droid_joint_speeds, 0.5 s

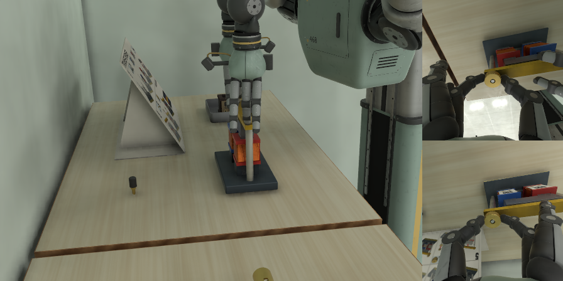R joints 125 14 -102 121 -69 28 127, 383 -8 179, -1 0 -100, 33 94 0, 24, tips 0 -22 144, 23 87 141, 0 20 146, -23 87 141. L joints 138 33 -124 126 -63 29 -123, 429 158 178, -1 -1 -100, -50 -86 1, 24, tips 0 22 145, 23 -84 142, 0 -20 146, -23 -82 143. Torso joints 707. Base. Camera 880 1139 517, -32 -88 -34, -93 36 -5

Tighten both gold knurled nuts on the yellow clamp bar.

[-0.02, 0.01, 0.02, 0.00, -0.02, -0.01, 0.41, 0.77, 0.000, -0.014, 0.003, 0.000, 0.005, -0.003, 0.000, 0.020, 0.003, 0.000, 0.000, 0.000, 0.02, -0.02, -0.04, -0.01, 0.04, 0.01, -0.42, 0.77, 0.000, 0.018, 0.003, 0.000, -0.003, -0.001, 0.000, -0.020, 0.003, 0.000, -0.003, -0.002, 0.000, 0.000, 0.000, 0.000]
